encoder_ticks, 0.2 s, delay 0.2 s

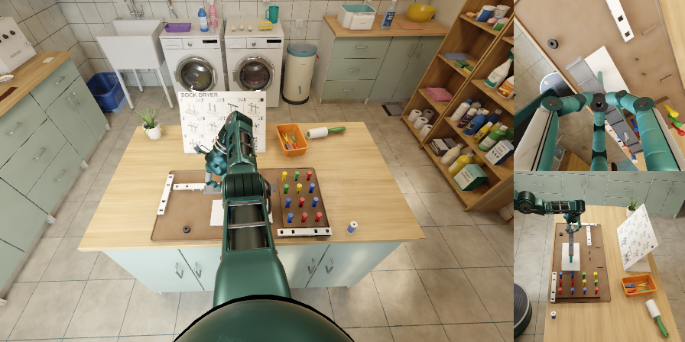R joints -10 60 33 39 -108 74, 605 164 1063, -1 2 -100, 56 -83 -2, 22, tips 0 -20 152, 16 9 151, -16 9 151. Torso joints 822. Base. Head 5 49. Camera 108 6 1714, 66 5 -75, 8 -100 0
1932,2727,2428,2493,823,2886,22,0,-20,152,16,9,151,-16,9,151,822,0,0,2048,2100,2604

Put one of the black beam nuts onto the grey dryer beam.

1933,2712,2448,2498,843,2918,7,0,-8,146,4,-1,143,-4,-1,144,822,0,0,2048,2101,2604
